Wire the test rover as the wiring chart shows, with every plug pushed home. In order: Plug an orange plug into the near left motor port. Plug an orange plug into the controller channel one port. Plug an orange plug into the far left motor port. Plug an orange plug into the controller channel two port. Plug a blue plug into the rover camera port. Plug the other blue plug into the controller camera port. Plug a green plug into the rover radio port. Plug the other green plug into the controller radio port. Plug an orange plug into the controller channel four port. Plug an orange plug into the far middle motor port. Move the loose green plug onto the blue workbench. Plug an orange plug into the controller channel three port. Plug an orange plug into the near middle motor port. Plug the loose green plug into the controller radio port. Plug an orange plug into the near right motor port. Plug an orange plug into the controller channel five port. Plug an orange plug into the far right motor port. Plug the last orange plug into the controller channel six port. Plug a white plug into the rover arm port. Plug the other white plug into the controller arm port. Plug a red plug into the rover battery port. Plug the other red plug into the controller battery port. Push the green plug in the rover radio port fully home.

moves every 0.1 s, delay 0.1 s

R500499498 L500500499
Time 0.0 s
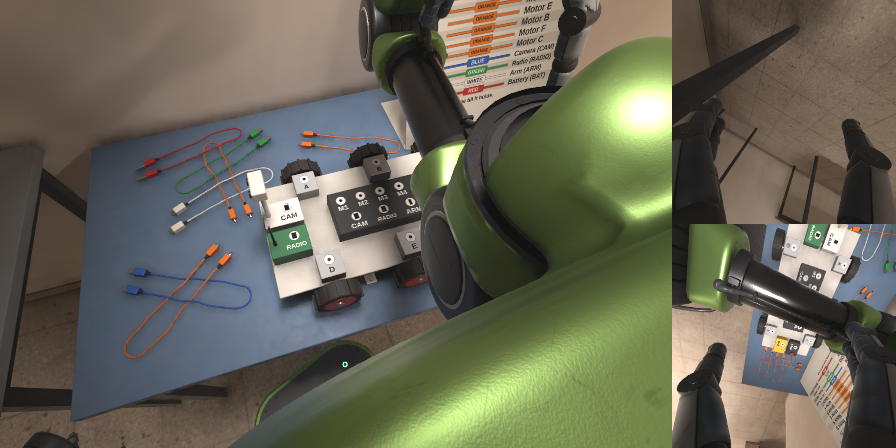C561 R537548325500600500439500579126t500425646i512574647m488574647e522572369 L377698218453588505553533422126t500575645i512426647m488426647e475652200 E462561

R500498499 L500498499
R500493499e499494500 L500493499e500494500
R500486499e500487500 L500486499e500486500
R500477498e500478500 L500478499e500478500
R500471498e499471500 L500471499e499474500
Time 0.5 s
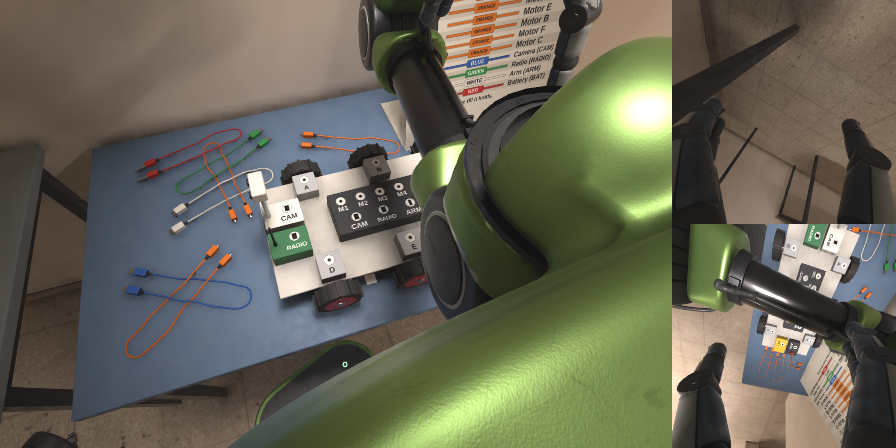C561 R537547325500600499439500579126t500425646i512574647m488574647e522571369 L377697217453588505553533422126t500575645i512426647m488426647e475651200 E462561

R500466498e499467500 L500467499e499473500
R500467498e499468500 L500467499e499472500
R500469498e500470500 L500470499e499472500
R500471498e500472500 L500472499e500472500
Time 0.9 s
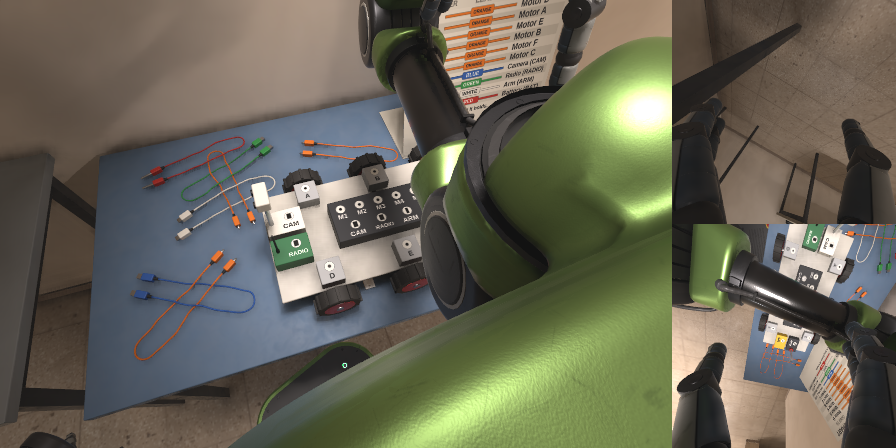C561 R537546325500600500439500579126t500425646i512574647m488574647e522569369 L377696217453588505553533422126t500575645i512426647m488426647e474651200 E462561

R501472499e500473500 L500472499e500472500
R501472499e500473500 L500472499e500472500
R501472499e500473500 L500472499e500472500
R500472498e499473500 L501473499e500472500
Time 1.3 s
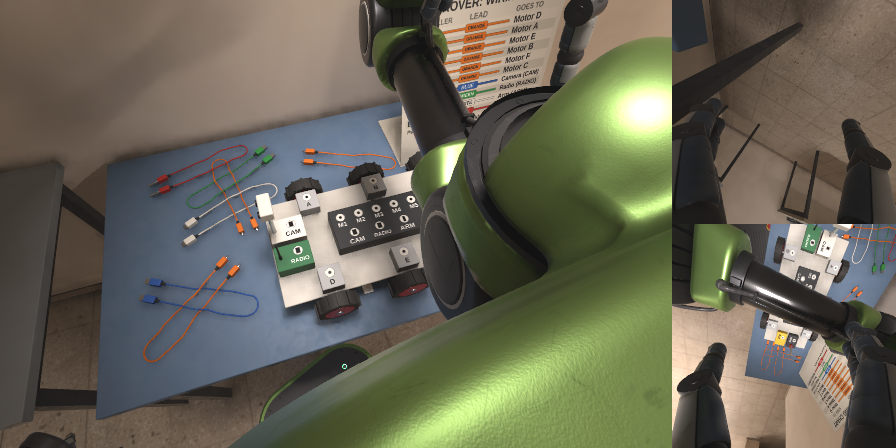C561 R537546325500600500439500579126t500425646i512574647m488574647e522571369 L376696217453588505553533422126t500575645i512426647m488426647e474652200 E462561

R500472498e499473500 L500472499e500472500
R500472498e499473500 L500472499e500472500
R500471498e499472500 L500471499e499472500
R500471498e499472500 L500472499e500472500
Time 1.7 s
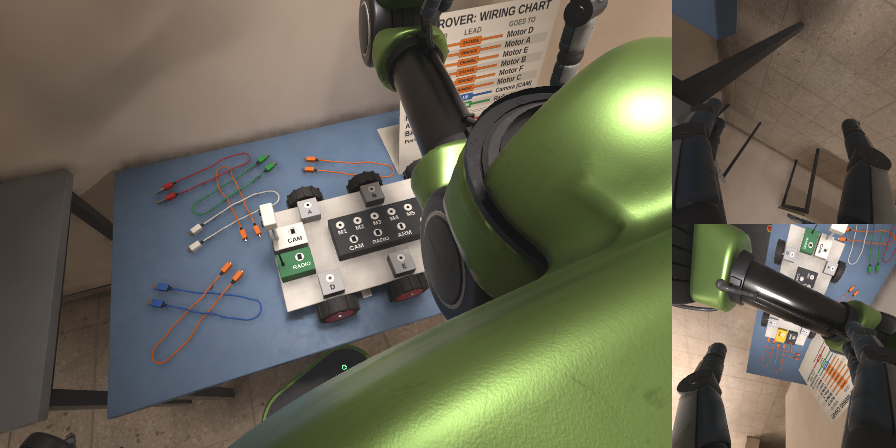C561 R537546325500600500439500579126t500425646i512574647m488574647e522570369 L377696217453588505553533422126t500575645i512426647m488426647e474651200 E462561

R500474498e499475500 L500475499e500472500
R500480499e499482499 L500481499e500474500
hold
L501495499
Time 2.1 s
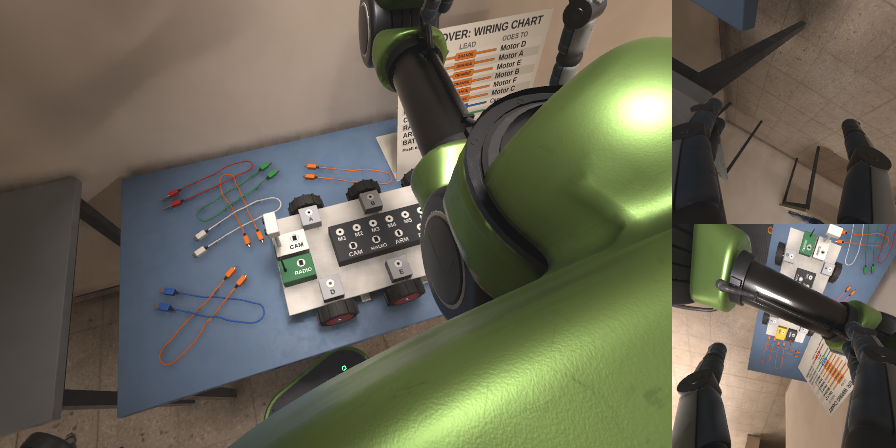C561 R537547325500600500439500579126t500425646i512574647m488574647e522572369 L376697217453588505553533422126t500575645i512426647m488426647e474652200 E462561

hold
hold
hold
hold
hold
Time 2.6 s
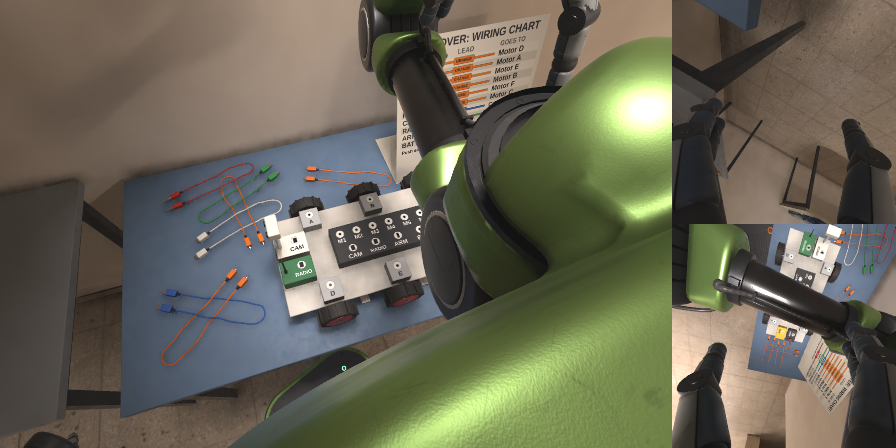C561 R537548325500600500439500579126t500425646i512574647m488574647e522572369 L377698217453588505553533422126t500575645i512426647m488426647e475652200 E462561

R501499497499500500500
R503500495497501499500
R505502493494501499500
R507503490491502498500
R508504487488502497500
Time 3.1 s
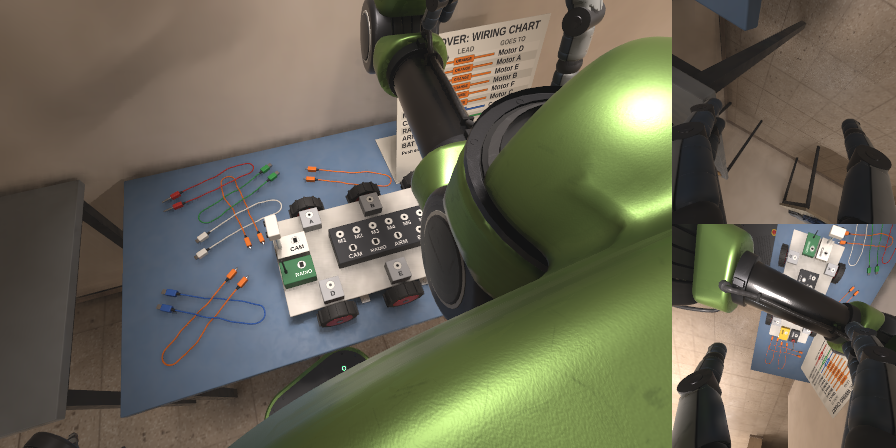C561 R538548324501600496439504579126t500425646i512574647m488574647e523573369 L377698217453588505553533422126t500575645i512426647m488426647e475652200 E462561

R510504484484503496500
R511504481481504496500
R513503478478505496500
R513501476475505496500
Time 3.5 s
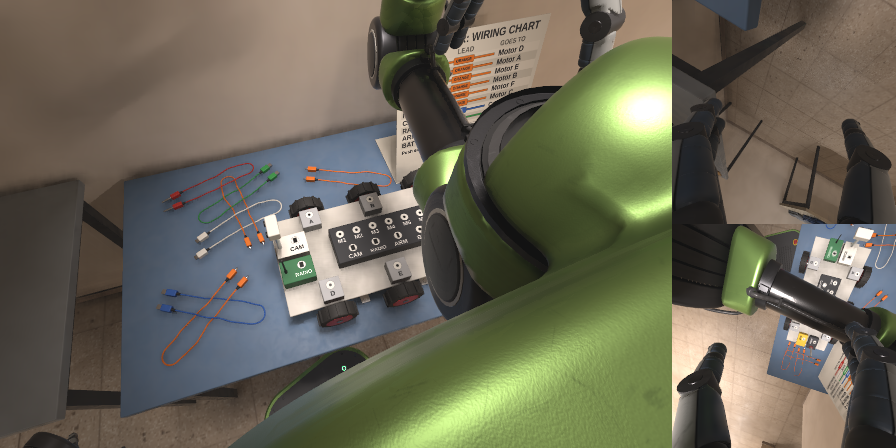C561 R541550319504597478443520579126t500425646i512574647m488574647e526580368 L377698217453588505553533422126t500575645i512426647m488426647e475652200 E462561

R514498474471506496500
R513495474468507497500
R513491474465508497500
R512486475463508498500
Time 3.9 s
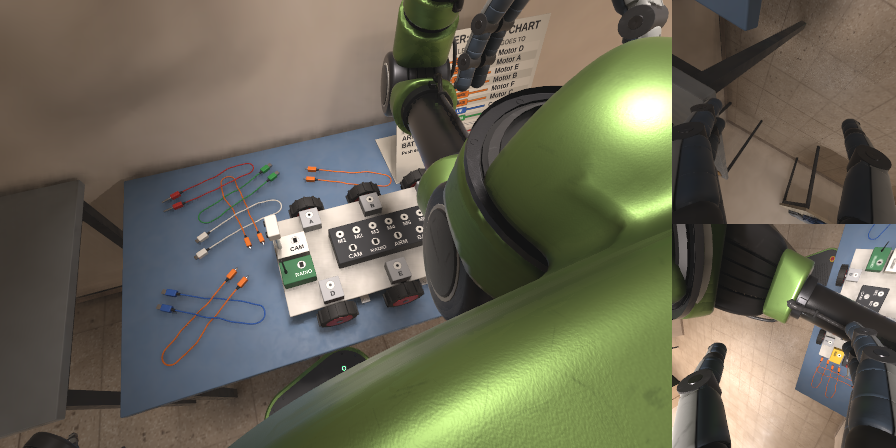C561 R546548310505583444450551571126t500425646i512574647m488574647e534596364 L377698217453588505553533422126t500575645i512426647m488426647e475652200 E462561

R510482478460509499500
R509477482457510500500
R508474488455511501500
R507471495453512502500
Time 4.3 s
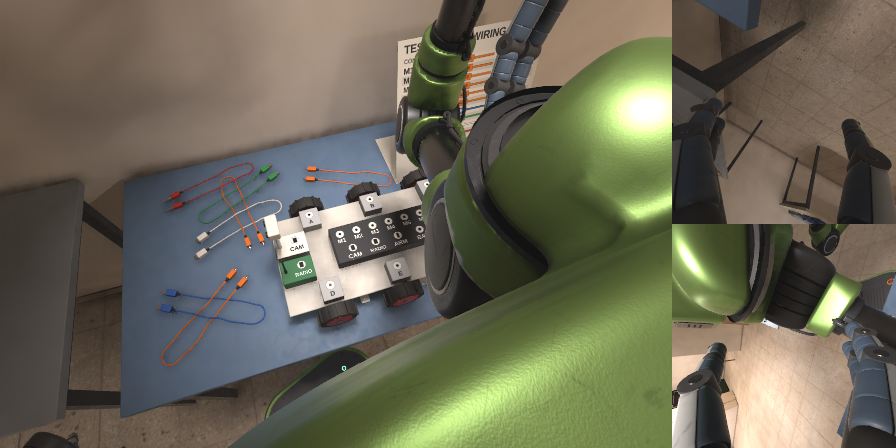C561 R548542303499555416456575550126t500425646i512574647m488574647e540609358 L377698217453588505553533422126t500575645i512426647m488426647e475652200 E462561

R507469503451513503500
R507469512450514504500
R509470522448515506500
R512474532447515507500
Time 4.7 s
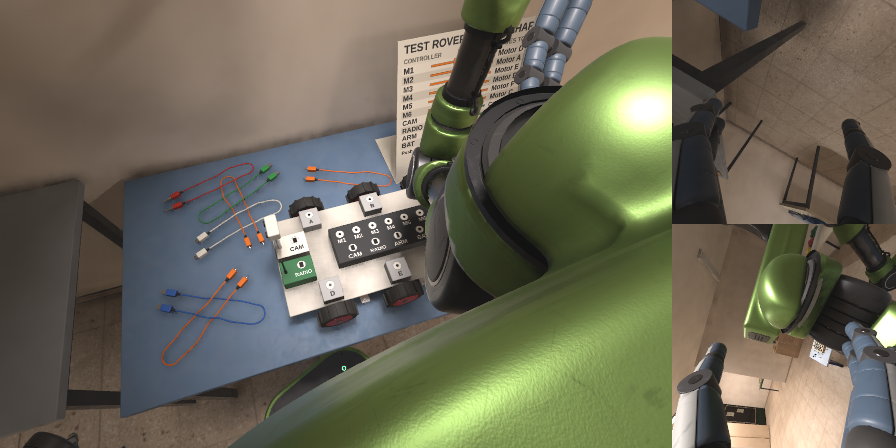C561 R550532305484504401458590510126t500425646i512574647m488574647e547627344 L377698217453588505553533422126t500575645i512426647m488426647e474652200 E462561

R515480542446516508500
R519488551446516509500
R524499558445517510500
R529511562445517511500
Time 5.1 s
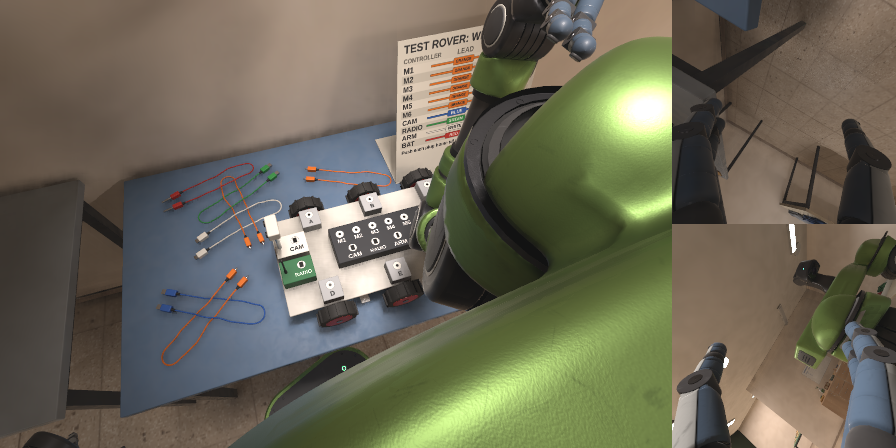C561 R556524322469440426445575462126t500425646i512574647m488574647e550646317 L376698218453588505553533422126t500575645i512426647m488426647e474652200 E462561

R534525565444516512500
R538539565444516513500
R542554565443514514500
R547571564442512516500
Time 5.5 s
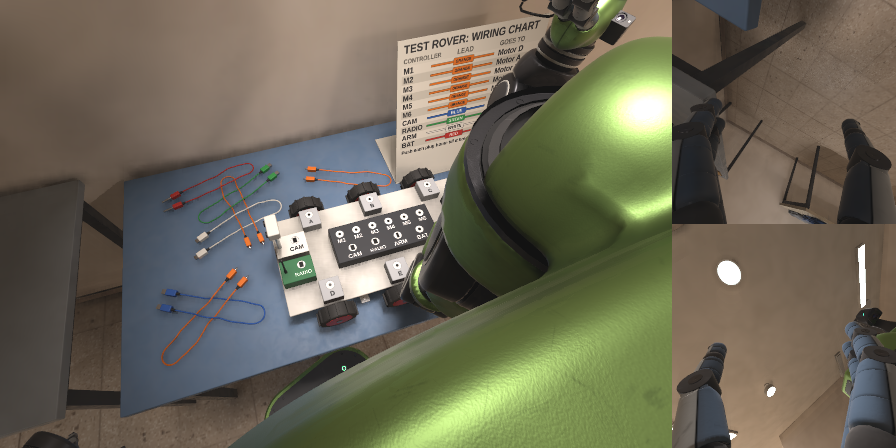C561 R566531342470408474430540440126t500425646i512574647m488574647e546653299 L376698218453588505553533422126t500575645i512426647m488426647e474652200 E462561

R551585561442508519500
R554595555445504523500
R554599548449501527500
R554600539455499530500 L500500500
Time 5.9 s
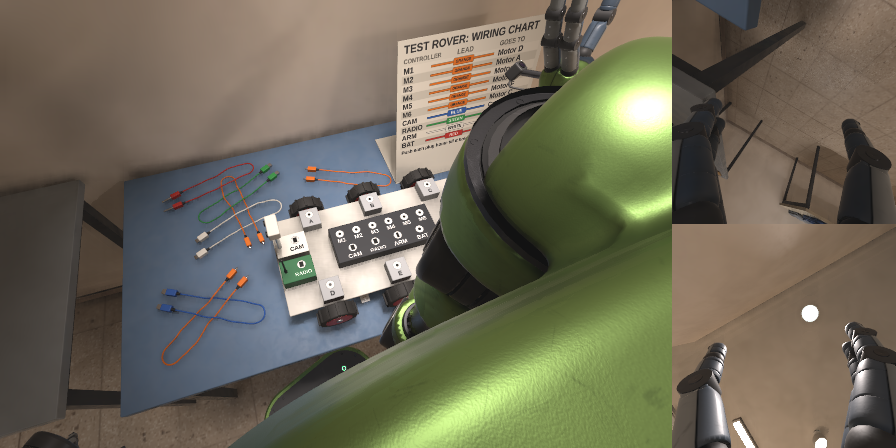C561 R585562366495410543423477440126t500425646i512574647m488574647e533656274 L377698218453588505553533422126t500575645i512426647m488426647e474652200 E462561

R553598531460500533500
R552597522465501535500
R550594513468504536500
R547592504472506536500
